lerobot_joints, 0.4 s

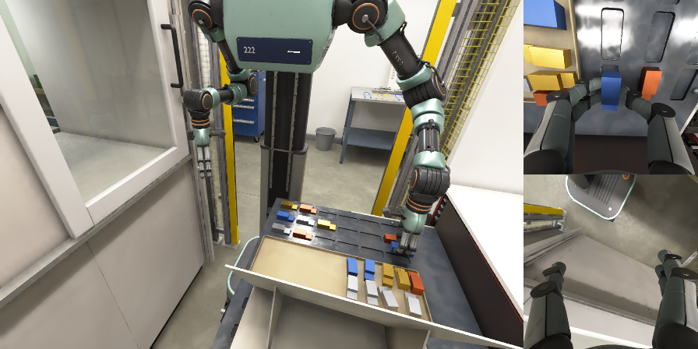R joints -40 -8 137 -6 -96 -37, 206 -221 193, 0 0 -100, 85 52 0, 126, tips 0 -75 146, 12 74 147, -12 74 147. L joints -30 43 92 42 -61 3, 246 470 62, 0 0 -100, -100 -3 0, 20, tips 0 18 145, 12 -18 147, -12 -18 146. Torso joints 923. Base. Camera 888 231 620, -82 -27 -51, -33 94 2
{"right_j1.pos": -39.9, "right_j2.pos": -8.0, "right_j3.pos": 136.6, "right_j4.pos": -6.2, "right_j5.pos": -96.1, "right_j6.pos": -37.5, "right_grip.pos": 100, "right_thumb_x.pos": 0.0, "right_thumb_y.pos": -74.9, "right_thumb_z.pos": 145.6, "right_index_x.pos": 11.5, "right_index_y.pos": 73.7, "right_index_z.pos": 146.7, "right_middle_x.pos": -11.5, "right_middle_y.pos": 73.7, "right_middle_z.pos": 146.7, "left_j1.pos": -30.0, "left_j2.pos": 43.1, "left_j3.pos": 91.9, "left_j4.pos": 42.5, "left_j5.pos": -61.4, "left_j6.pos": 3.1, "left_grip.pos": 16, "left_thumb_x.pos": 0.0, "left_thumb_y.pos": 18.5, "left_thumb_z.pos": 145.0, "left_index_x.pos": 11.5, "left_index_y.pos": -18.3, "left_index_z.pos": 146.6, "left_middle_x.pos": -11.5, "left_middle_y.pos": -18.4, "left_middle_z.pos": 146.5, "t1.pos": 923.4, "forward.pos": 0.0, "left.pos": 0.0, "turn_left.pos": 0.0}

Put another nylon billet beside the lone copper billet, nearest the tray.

{"right_j1.pos": -39.9, "right_j2.pos": -8.0, "right_j3.pos": 136.6, "right_j4.pos": -6.3, "right_j5.pos": -96.0, "right_j6.pos": -37.5, "right_grip.pos": 100, "right_thumb_x.pos": 0.0, "right_thumb_y.pos": -74.9, "right_thumb_z.pos": 145.6, "right_index_x.pos": 11.5, "right_index_y.pos": 73.6, "right_index_z.pos": 146.8, "right_middle_x.pos": -11.5, "right_middle_y.pos": 73.6, "right_middle_z.pos": 146.8, "left_j1.pos": -27.9, "left_j2.pos": 40.3, "left_j3.pos": 88.6, "left_j4.pos": 40.8, "left_j5.pos": -61.0, "left_j6.pos": 0.4, "left_grip.pos": 4, "left_thumb_x.pos": 0.0, "left_thumb_y.pos": 1.1, "left_thumb_z.pos": 138.0, "left_index_x.pos": 11.5, "left_index_y.pos": -3.9, "left_index_z.pos": 141.5, "left_middle_x.pos": -11.5, "left_middle_y.pos": -5.1, "left_middle_z.pos": 141.6, "t1.pos": 923.4, "forward.pos": 0.0, "left.pos": 0.0, "turn_left.pos": 0.0}
